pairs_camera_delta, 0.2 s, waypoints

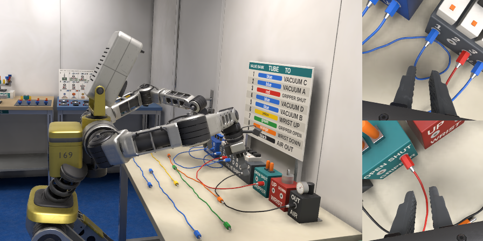R 232 183 1333, 31 94 16, -7 19 -98, 21. L 120 112 1673, 23 88 42, 64 19 -75, 21. Base. Camera 521, 6 -98 -19

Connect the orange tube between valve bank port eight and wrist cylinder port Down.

R: position x=-16 y=+0 z=-3 rotation rx=-0.6 ry=+9.3 rz=+1.9 grip=+5 | L: position x=-21 y=-3 z=+11 rotation rx=+0.5 ry=-8.8 rz=-1.7 grip=+5 | base forward=+0 left=+0 turn_left=+0.0
